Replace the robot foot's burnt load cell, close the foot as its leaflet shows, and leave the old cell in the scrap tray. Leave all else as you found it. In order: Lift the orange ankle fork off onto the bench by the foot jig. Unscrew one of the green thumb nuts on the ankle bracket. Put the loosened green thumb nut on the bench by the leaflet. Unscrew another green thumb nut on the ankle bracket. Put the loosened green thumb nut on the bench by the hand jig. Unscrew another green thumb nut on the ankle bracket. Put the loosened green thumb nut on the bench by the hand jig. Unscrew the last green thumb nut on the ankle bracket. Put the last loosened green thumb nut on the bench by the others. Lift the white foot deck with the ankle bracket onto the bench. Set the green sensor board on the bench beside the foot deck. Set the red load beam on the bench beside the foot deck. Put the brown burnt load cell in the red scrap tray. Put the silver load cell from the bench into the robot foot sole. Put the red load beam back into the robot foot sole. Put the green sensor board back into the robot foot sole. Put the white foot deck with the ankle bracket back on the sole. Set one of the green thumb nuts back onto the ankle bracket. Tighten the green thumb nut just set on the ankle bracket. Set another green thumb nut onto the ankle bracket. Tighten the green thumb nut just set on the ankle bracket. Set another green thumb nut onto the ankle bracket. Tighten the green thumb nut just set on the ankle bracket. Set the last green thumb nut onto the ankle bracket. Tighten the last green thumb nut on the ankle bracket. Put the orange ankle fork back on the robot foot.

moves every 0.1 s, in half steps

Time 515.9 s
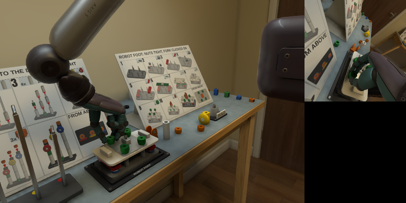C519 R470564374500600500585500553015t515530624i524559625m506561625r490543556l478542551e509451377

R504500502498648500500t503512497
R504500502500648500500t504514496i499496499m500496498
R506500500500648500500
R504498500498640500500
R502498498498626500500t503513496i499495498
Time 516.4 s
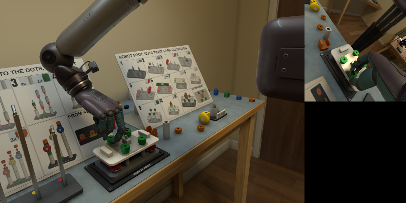C519 R471564374500600501590500457014t516531624i524560625m506561625r490543556l478542551e514461384

R502498498498596500500t503514496m500495498e549528549
R502500498498560500500i499494498
Rt502516495m500494498
Rt502517495i498493498
hold
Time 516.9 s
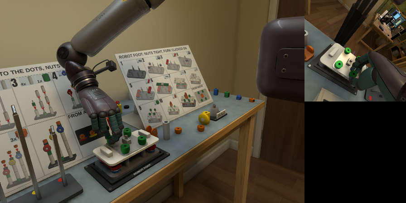C519 R471564374500600500571500429014t516531624i524560625m506561625r490543556l478542551e521464391

Rt502516495
R502498498500500500500t501511497i499495498m500496498
R502498498500496500500t500504499i500498499m500498499
R502496498500488500500t500499500i500501500m500501500
R502490500500466500500t500497500i500503500m500503500
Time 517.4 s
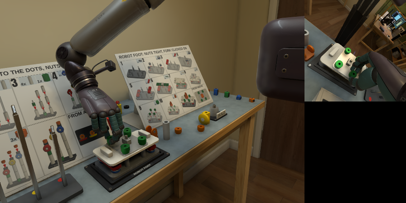C519 R471564374500600500573500432017t516530624i524561625m506562625r490543556l478542551e521464390

R502486500500440500500t500495500i500505500m500505500
R502488500502404502500t499494500i500508500m500507500r500498504l501498503
R502492500502378502500t499496500i500506500r500499504l500499503
R502496500502360500500t499499500m500503500r500498507l501498505
R502496500502352498500l500499503
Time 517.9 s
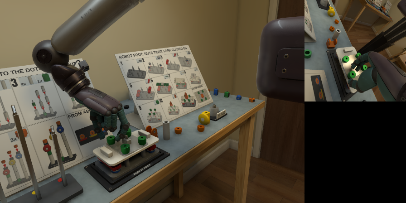C519 R471563374499600500600501498029t515525624i524569625m506569625r490541561l478540555e514460384

R502496500502348498500r500500504
R502498502502348498500r500500502l500500502
R502498500500348500500r500500502
R502496498500348500500r500500502
R502496498500348500500r500500502l501500501
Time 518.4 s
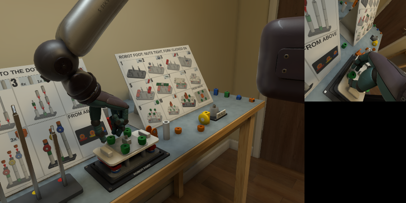C519 R470563374500600500550500586029t515525624i524569625m506569625r490541565l478540558e512449378

R504496498502348500500l501500501
R504498496502348500500
R504498496500350500500l500500501
R506498496500350500500e566454533
R506498496500350500500
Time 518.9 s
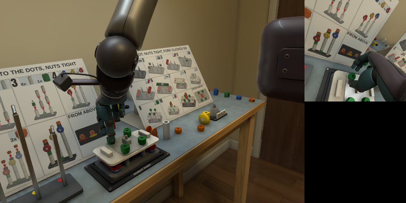C519 R470562374500600500449500586029t515525624i524569625m506569625r490541566l479539559e520436380

R508498494500348500500e593480561
R508498494498348500500e607496571
R510500496498348500500e617518581
R510500500498348500500e623544585
R510500504500348500500e615570583
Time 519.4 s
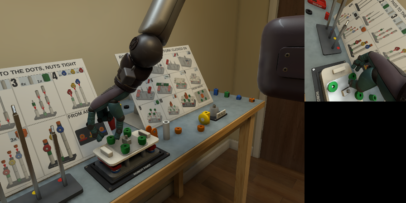C519 R470563372501600500400501497029t515525624i524569625m506569625r490541566l478539559e539435392

R510498508500350502500e599592575
R508498510500350502500e567604561
R508498510498350502500e522606540
R504500510498350500500e474598518
R504502508498352500500
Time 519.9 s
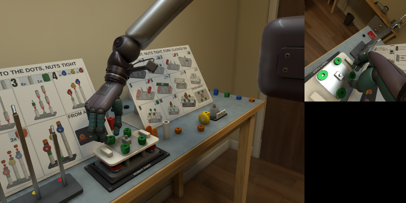C519 R471563373500600501453501412029t515525624i524569625m506569625r490541566l478539559e550453403

R502506504498364498500
R502508502498384498500
R500506500498422498500
R500502500498458498500
hold
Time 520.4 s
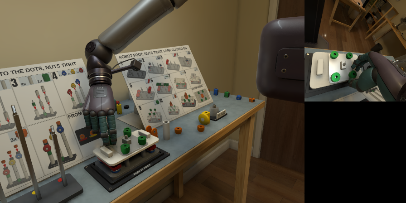C519 R471564374500600500515500401029t515525624i524569625m506569625r490541566l478539559e536463400

hold
hold
hold
Rt500505500i500490500m500490500
hold
Rt500505500i500495500m500495500
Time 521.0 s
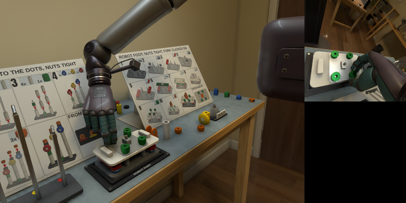C519 R471564374500600500516500401019t515528624i524562625m507562625r490541566l478539559e535463399

Rt500504500i499497500
Rt500505499i499497499m500497499
Rt501516495i498491497m499490496r500500497l501500498
Rt502521493i498488496m499487495
Rt502520493i498489496r500500497l501500497
R502498498500510500500t502520493i498489496r500500497
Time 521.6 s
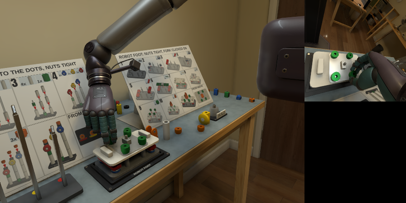C519 R471564374500600500516500401014t515531624i524560625m506560625r490540563l479540557e535464399

R502498500500532500500r500500497l500500498
R502498500500562500500r500500497l500500498
R502498500500594502500r500500497l500500498
R502498500500618502500
R502498500500632502500r500501497l500501498
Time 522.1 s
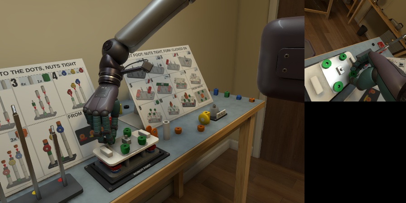C519 R471564374500600500463500407014t515531624i524560625m506560625r490540560l479540554e545459403

R502498500500638500500l500501498
R502498498500638500500t502523491i498488496m500488495r500501498l500501498
R502498498500638502500t503526489i498486495m500487494r500501498l500501498
R502498498500638502500t503529488i498486495m499485494
R502498500500640502500t505529488m499485493r500501499l500501499
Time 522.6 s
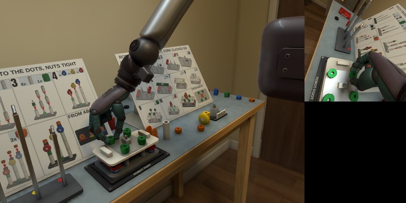C519 R470564373500600499402500478012t512531624i525557625m506560625r490542556l478541551e548443399

R502498500502640500500r500501499e395436425
R504498502502640500500t507527489i497490496m500486493
R504498502504638498500t507525491i497491497m499487494
R506498502504628498500t507522492i497492497m499489495
R506498500504610498500t505520493i498492497
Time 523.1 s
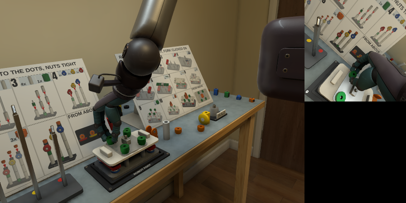C519 R470564374499600499425500566013t515531624i524559625m506560625r490542556l478542551e528435386

R506498500502596498500t504519494m500491496
R504498498502586498500t503518494
R502498498500582498500e456520472
R502498498500580498500t502513496i498494498m500494497r499501500
R502498498500578498500t502515495i498493497m500492496
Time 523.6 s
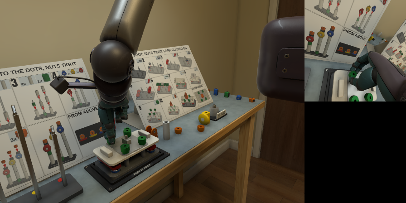C519 R470564374499600500476500597014t515531624i524559625m506560625r490543556l478542551e517438378

R502498498500578498500t503519494i498491497m500491496
R502498498500580500500t503518494i498492497m500491496
R502498498500580500500t504520493i498491497m499490496
R504498498500580500500
R504498498500580500500
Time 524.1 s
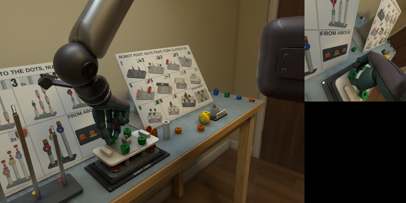C519 R470564374500600500531500595013t512531624i524558625m506560625r489543556l478542551e512443376

R504498498500570500500t507522492i498490496m500488495
R504498498498554500500t508524491i497488496m500487494
R504496498498540500500t509527490i497487495m499485493
R504496498498532500500t509526490i497488495
R504498498500530500500t510525490i497489495m499486493
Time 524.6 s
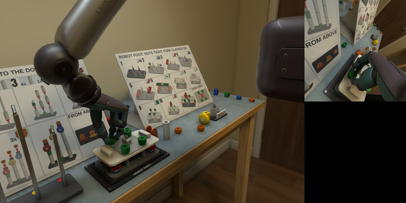C519 R470564374500600500561500579012t511532624i524557625m505560626r489543556l478542551e510448376

R504498498500528500500t511523492i497490496m500487494
R504498500500528500500t511521493i497491497m500488495
R504498500500526500500t511520493
R502498500500494500500
Rt512520493m499488494
